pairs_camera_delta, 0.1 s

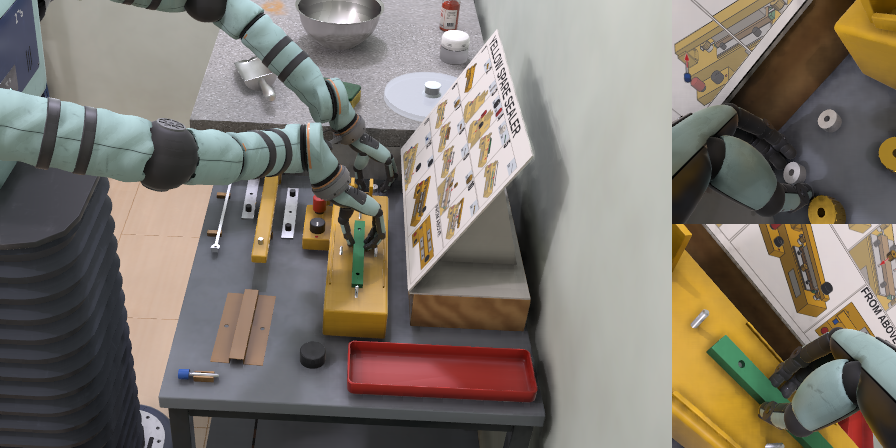R 40 30 1456, -5 84 53, 100 7 -3, 13, tips 12 26 104, 19 51 105, 4 51 105. L 73 -75 1699, -4 80 60, -100 -6 2, 26, tips 13 -20 104, 18 -58 105, 3 -58 105. Base. Camera 1769, 4 -80 -60

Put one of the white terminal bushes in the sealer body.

R: position x=-1 y=+0 z=+1 grip=-13 thumb thumb_x=+1 thumb_y=+16 thumb_z=-6 index index_x=-1 index_y=-11 index_z=-4 middle middle_x=+0 middle_y=-7 middle_z=-3 | L: position x=+0 y=+0 z=+0 rotation rx=+0.1 ry=+0.0 rz=+0.0 grip=+1 thumb thumb_x=+0 thumb_y=+1 thumb_z=+0 index index_x=+0 index_y=+0 index_z=+1 middle middle_x=+0 middle_y=+0 middle_z=+0
